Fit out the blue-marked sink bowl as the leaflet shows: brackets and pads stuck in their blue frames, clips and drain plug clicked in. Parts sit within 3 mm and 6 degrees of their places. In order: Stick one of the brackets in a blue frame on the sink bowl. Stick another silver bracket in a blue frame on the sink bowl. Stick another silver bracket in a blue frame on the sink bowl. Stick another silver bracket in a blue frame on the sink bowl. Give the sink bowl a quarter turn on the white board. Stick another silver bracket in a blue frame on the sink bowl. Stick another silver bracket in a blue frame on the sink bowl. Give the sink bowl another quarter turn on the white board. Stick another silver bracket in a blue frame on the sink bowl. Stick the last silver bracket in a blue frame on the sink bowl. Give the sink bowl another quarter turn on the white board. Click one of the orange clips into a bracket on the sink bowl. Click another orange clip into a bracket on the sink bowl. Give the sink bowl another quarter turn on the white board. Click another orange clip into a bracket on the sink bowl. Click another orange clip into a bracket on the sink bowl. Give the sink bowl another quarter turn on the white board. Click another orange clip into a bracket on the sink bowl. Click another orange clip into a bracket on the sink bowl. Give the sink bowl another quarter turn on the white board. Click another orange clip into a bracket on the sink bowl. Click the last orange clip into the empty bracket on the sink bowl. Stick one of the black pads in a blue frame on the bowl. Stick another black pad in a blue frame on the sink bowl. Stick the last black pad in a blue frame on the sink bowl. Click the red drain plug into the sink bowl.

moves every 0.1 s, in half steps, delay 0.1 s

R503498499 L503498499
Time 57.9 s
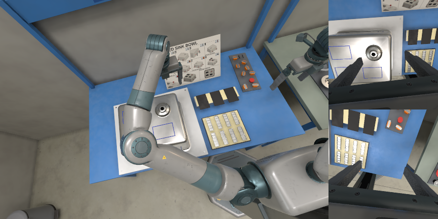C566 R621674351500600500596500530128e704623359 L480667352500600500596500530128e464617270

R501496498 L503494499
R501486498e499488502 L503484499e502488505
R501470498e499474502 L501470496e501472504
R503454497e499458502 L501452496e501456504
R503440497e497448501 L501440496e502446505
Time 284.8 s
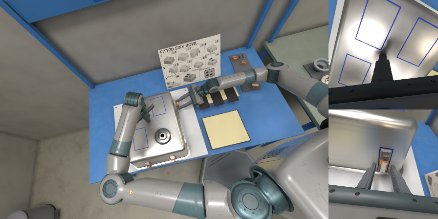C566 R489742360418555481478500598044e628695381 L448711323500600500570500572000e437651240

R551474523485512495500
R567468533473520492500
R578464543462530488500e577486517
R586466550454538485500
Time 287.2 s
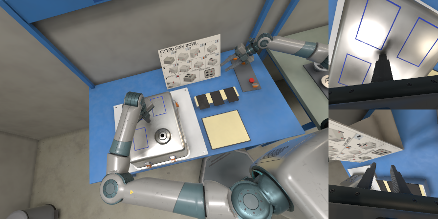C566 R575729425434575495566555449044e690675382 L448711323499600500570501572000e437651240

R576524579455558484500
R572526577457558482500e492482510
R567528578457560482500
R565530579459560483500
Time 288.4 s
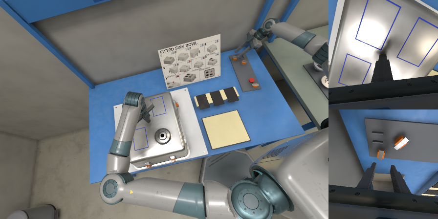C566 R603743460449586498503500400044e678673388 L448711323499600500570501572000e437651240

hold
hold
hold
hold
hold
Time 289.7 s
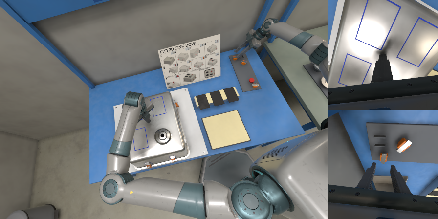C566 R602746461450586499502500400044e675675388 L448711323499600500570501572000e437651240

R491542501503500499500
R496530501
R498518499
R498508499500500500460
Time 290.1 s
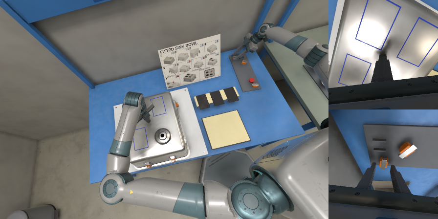C566 R601753461450587499502500400044e673678388 L448711323499600500570501572000e437651240

R498502499500500500460
R498500499500500500461
hold
hold
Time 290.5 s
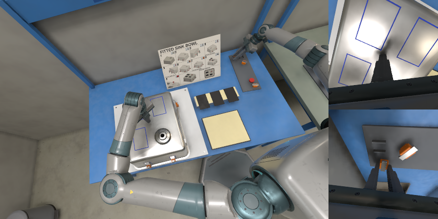C566 R601754461450587499502500400023e673678388 L448711323499600500570501572000e437651240

hold
R497482497500498500500
R493466491504494501500e515482505
R484448475510482502500
R473442456518470504500
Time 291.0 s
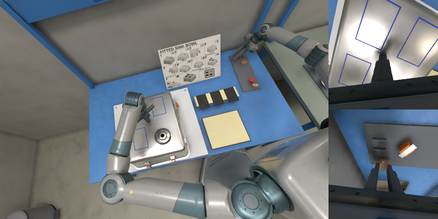C566 R600749460450586500505503400023e675676388 L448711323499600500570501572000e437651240

R460444434525458507500
R449450418533448510500
R440460402536442511500
R436468394540438512500
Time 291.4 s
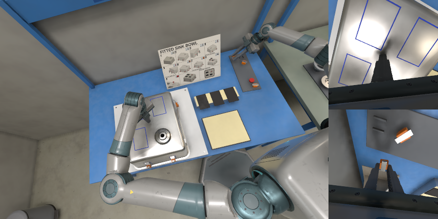C566 R593741448446584501530520407023e685674385 L448711323499600500570501572000e437651240

R435474387540438512500
R432482384543438511500e534504483
R429484380543438511500
R428488376543438511500
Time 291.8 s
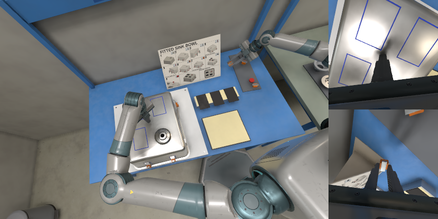C566 R582737430441581501557543430023e692675382 L448711323499600500570501572000e437651240

R427490373543438511500
R426492371545440512500
R425492368545440512500
R425492366547440511500
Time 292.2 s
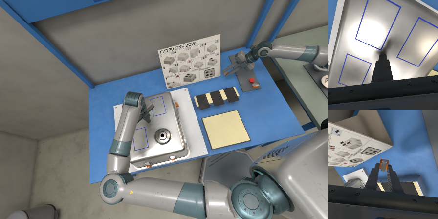C566 R570736409436577500572561466023e693678380 L448711323499600500570501572000e437651240

R424494364547442511500e476524502
R424494364547442511500
R424494364547442511500
R426494364546442513500
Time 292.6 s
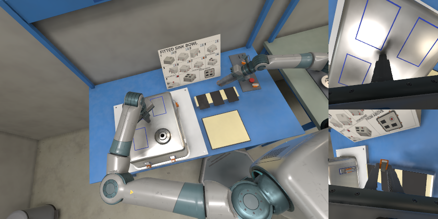C566 R558735387432573499573568509023e688682380 L448711323499600500570501572000e437652240

R428494365546442513500
R430494366548442513500
R431494368548442513500
R432494371548444513500e428534506
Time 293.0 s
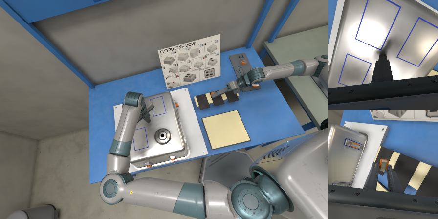C566 R547734365428569495558565549023e679689381 L448711323499600500570501572000e437652240

R434494372548444515500
R435494374550444516500
R437494375550444516500
R439494376550446516500
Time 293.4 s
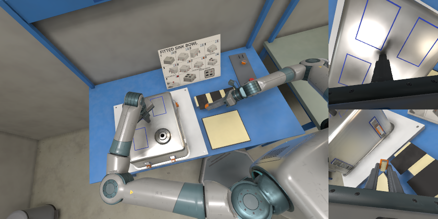C566 R536733345424564490532550580023e666695381 L448711323499600500570500572000e437651240

R439494376551446518500
R438494371551448518500e396528492
R436494366552448521500e386528486
R435494363550452520500e375528480
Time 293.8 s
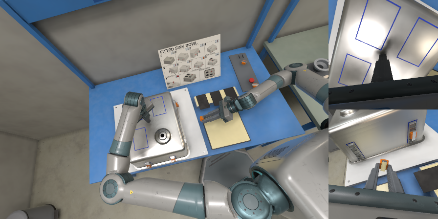C566 R525732321421559485498522597023e650700380 L448711323500600500570500572000e437651240

R438496371543458518500e381530471
R447496387535468515500e393528467
R459496413524478511500
R471498438515488505500
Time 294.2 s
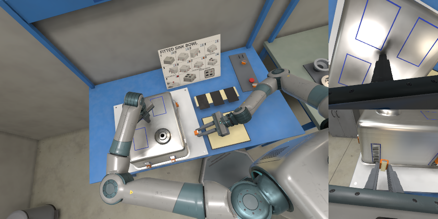C566 R517732305419556482480503598023e632705375 L448711323500600500570500572000e437652240

R483498464
R491500484
hold
hold
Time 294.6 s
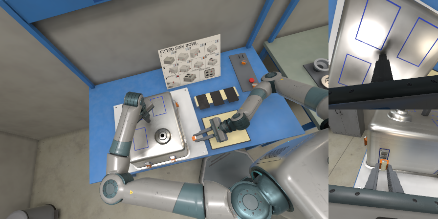C566 R514732300419556482478500598023e627706373 L448711323500600500570500572000e437652240

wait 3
R502500501
hold
hold
R501500503
hold
hold
R488516498
R477532494502498501500
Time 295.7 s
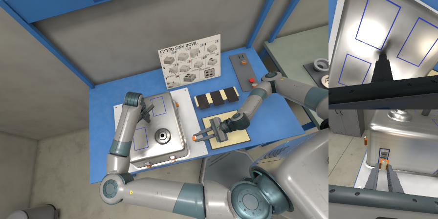C566 R514732300419556482478500598023e627706373 L448711323500600500570500572000e437652240

R467548490
R464552489
R467542492
R472530494499500502500
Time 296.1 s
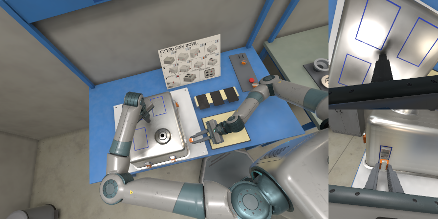C566 R509740298419556481477499597023e625710369 L448711323500600500570500572000e437652240

R482516496
hold
R492502499
R490500498
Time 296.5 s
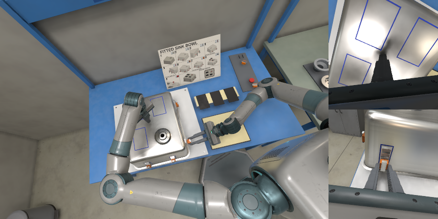C566 R506742298419555481477500597023e624711367 L448711323500600500570500572000e437652240

R486500497
R486500497
R490500498
hold
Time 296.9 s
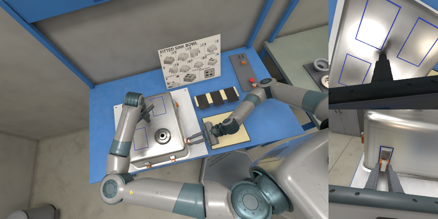C566 R505742297419556481477500597023e622711367 L448711323500600500570500572000e437652240

hold
R492502499
R489502500
R485504499
R484504498
